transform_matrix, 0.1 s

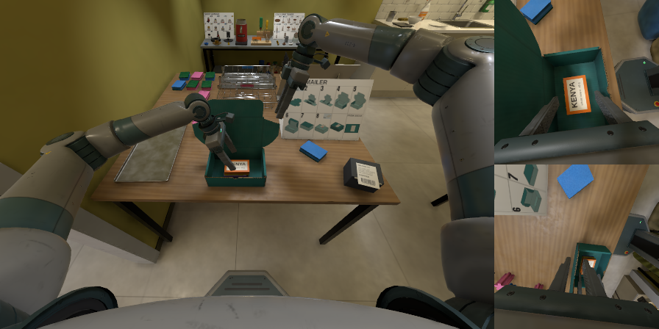R 703 -127 1030, -10 26 -96, -99 -1 10, 30. L 599 60 878, 1 -36 -93, -100 -1 -1, 90. Base. Head 0 50. Camera 134 0 1399, 64 0 -77, 0 -100 0
right matrix: -0.021 -0.995 -0.102 0.703 -0.967 -0.006 0.255 -0.127 -0.254 0.104 -0.961 1.030; gripper: 0.030
left matrix: 0.006 -1.000 0.008 0.599 -0.932 -0.008 -0.363 0.060 0.363 -0.006 -0.932 0.878; gripper: 0.090
base: 0.000 0.000 0.000
head: -0.001 0.873

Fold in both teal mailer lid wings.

right matrix: -0.021 -0.995 -0.102 0.703 -0.967 -0.006 0.255 -0.127 -0.254 0.104 -0.962 1.030
left matrix: 0.018 -1.000 0.003 0.601 -0.911 -0.017 -0.411 0.084 0.411 0.005 -0.912 0.904; gripper: 0.050
